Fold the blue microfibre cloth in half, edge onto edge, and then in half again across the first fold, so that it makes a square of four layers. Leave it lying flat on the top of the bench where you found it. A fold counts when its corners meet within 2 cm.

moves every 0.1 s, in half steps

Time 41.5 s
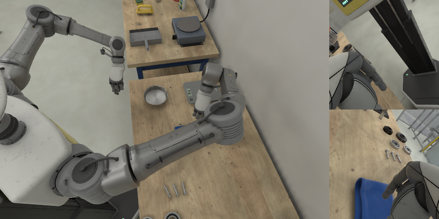C559 R547692360499600503470503405032t513516634i516582635m507547580r489543571e543608307 L438687399500600496509504600025t514478634i517421636m507453580r489457571e364611434

R498504496506462497500
R496504496506464497500t501503500
R497504494504464498500t500511499i501488499m500500498r500501498
R498502496506464500500t500500501i500500501m500500499r500501500e497486503
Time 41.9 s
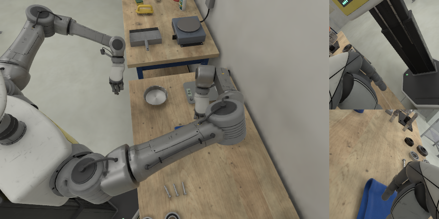C559 R547693359499600507498507400021t514524634i517576635m507547579r489544570e543605306 L438687399500600496509504600025t514478634i517421636m507453580r489457571e364611434

R498502496507464501500t500498500
R498504496506462503500i499506500m500500501r500500501
R498506496506462503500t500499500
R500504497506464503500
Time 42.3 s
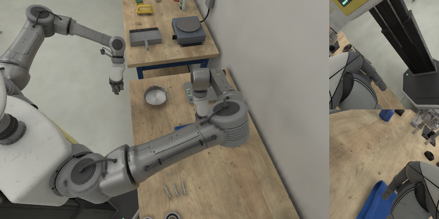C559 R547695359495599511526512404028t514520634i516581635m507547580r489544571e544602304 L438687399500600496509504600025t514478634i517421636m507453580r489457571e364611434

R500502497506464503500
R498502496504464501500
R498504496507464501500
R498504496507464501500
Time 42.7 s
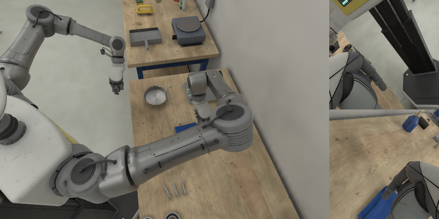C559 R547696358490599513551517415028t514520634i516582635m507547580r489544571e545601300 L438687399500600496509504600025t514478634i517421636m507453580r489457571e364611434

R498504496506462503500
R498504496506462503500
R498506496506464503500
R500506497506464503500
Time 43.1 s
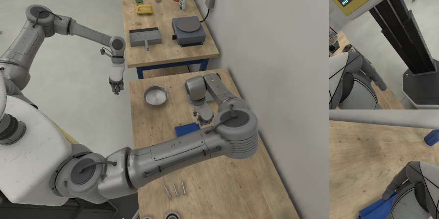C559 R547697358484598513572521434028t514520634i516582635m507547580r489544571e546600295 L438687399500600496509504600025t514478634i517421636m507453580r489457571e364611434

R500506497504464504500
R500508497503464506500
R500508497502464507500e502498489
R499508499502464507500
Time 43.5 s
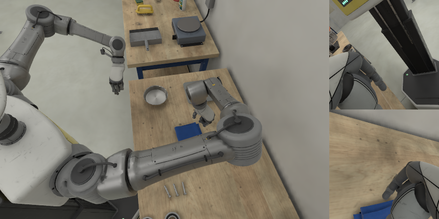C559 R547699358476597510586526456028t514520634i516582635m507547580r489544571e547599291 L438687399500600496509504600025t514478634i517421636m507453580r489457571e364611434

R499508499502462504500
R500510497502462504500
R500510497503464506500
R500510497503464506500
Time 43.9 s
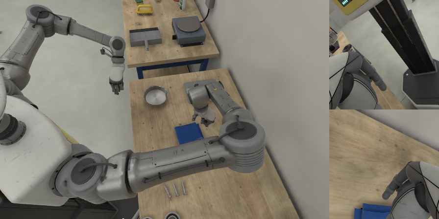C559 R547702357471596503594530482028t514520634i516582635m507547580r489544571e548600287 L438687399500600496509504600025t514478634i517421636m507453580r489457571e364611434

R499510499502464507500
R499508499502464507500
R499508499503464506500
R499510499503466506500
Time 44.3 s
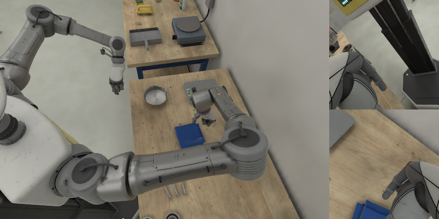C559 R547704357466594495594534509028t514520634i516582635m507547580r489544571e548602283 L438687399500600496509504600025t514478634i517421636m507453580r489457571e364611434

R499520499503470506500
R499530499502474504500
R499540499500482503500
R497544500501492501500
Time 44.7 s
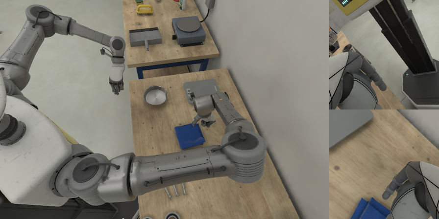C559 R547712357464593490590537524028t514520634i516582635m507547580r489544571e549606283 L438687399500600496509504600025t514478634i517421636m507453580r489457571e364611434

R499538499
R497526497
R496512499
hold
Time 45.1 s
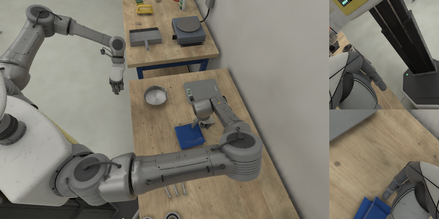C559 R547717357464593490590537525028t514520634i516582635m507547580r489544571e549610284 L438687399500600496509504600025t514478634i517421636m507453580r489457571e364611434

R499498499
hold
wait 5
R496498499t500502500i500497500
R493498499t501507499i501495499m500500499r500500499
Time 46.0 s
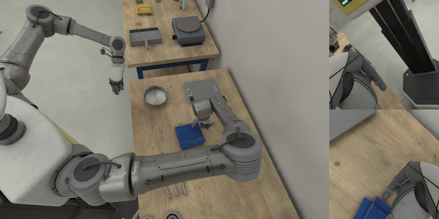C559 R547717357464593490590537524026t514521634i516580635m507547580r489544571e549610284 L438687399500600496509504600025t514478634i517421636m507453580r489457571e364611434

Rt500502500i500499500m500500501r500499500
Rt501502500i500498500m500500501
R496498499t500505499i500495500m500500499r501500500
R496496499t501517496i502483497m500500497r500501497
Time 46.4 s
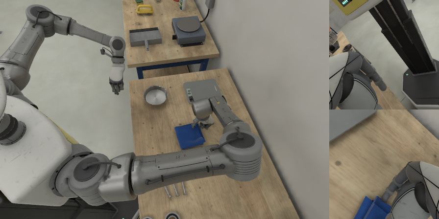C559 R547717357465593490590537524017t515527633i517575635m507547579r490543571e549610284 L438687399500600496509504600025t514478634i517421636m507453580r489457571e364611434

Rt500501500i500500501m499500500r500501500
Rt499497501i499502501m500500502r500500501
Rt499499501i499499500m500500501r500500501
Rt500510498i501488497m500500497r500500497
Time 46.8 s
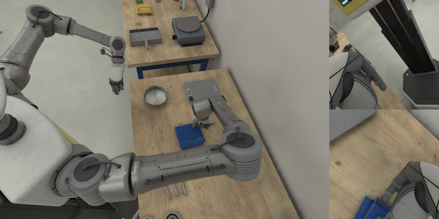C559 R547717357465593490590537524012t515531633i517570635m507547580r489544571e549610284 L438687399500600496509504600025t514478634i517421636m507453580r489457571e364611434

Rt501516496i502483495
R499496499t502521493i503480493m500500496r500500497
Rt501519493i503483493m500500497r500500497
R499494499t501520493i503482493m500500497r500500497
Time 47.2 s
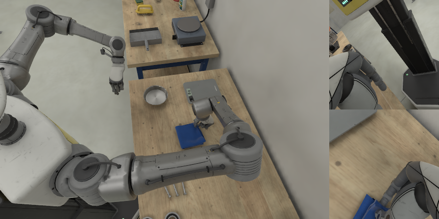C559 R547717357464593490590537524000t517541631i518560632m507547575r489544566e549609284 L438687399500600496509504600025t514478634i517421636m507453580r489457571e364611434

Rt502522491i504479491m500500497r500500497e498494511
R496494499t502526489i504476489m500500497r500501497
R497494500t503527488i505475488m500500497r500501497
R499496499t503529487i505474487m500500497r500501497
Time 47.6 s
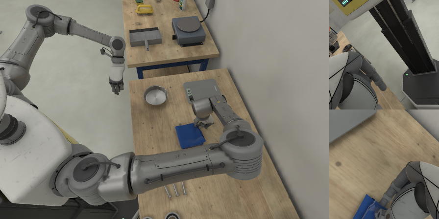C559 R547716357465593490590537524000t517541632i518559633m507547571r489545562e549608284 L438687399500600496509504600025t514478634i517421636m507453580r489457571e364611434

R499496499t503530486i505472486m500501497r500501498
Rt503530486r500501499
R497496497t503531486i505471485m500501498r500501499
Rt504531485
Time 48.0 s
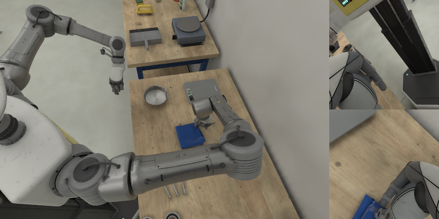C559 R547716357465593490590537524000t517541633i518559634m507548568r489546560e549608284 L438687399500600496509504600025t514478634i517421636m507453580r489457571e364611434

R497496500t504532485i506470484
Rt504532485
Rt504532485
Rt504533484
Rt504533484i506470483
Rt504533484
R496490499t504533484
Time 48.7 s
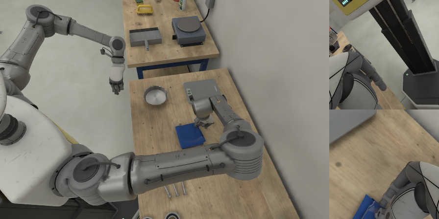C559 R547715357465593490590537524000t517541633i518559634m507548567r489546560e549608284 L438687399500600496509504600025t514478634i517421636m507453580r489457571e364611434

R493482499t504533484
R490480502t504533484
R489484503t504533484
R490492505t504533484
